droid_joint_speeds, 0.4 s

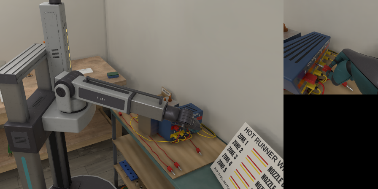R joints 14 84 146 44 -79 -49, 685 0 963, -26 34 -91, 80 60 0, 0, tips 15 40 120, 16 64 122, 7 32 71, -8 29 64, -17 31 57. Torso joints 704. Base. Camera 555 -1292 1884, -8 87 -48, 99 10 1

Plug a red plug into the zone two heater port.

[-0.05, 0.04, -0.035, -0.12, 0.10, -0.02, 1.00, 0.000, 0.000, 0.000, 0.000, 0.000, 0.000, 0.000, 0.000, 0.000, 0.000, 0.000, 0.000, 0.000, 0.000, 0.000, 0.000, 0.000, 0.000, 0.000]
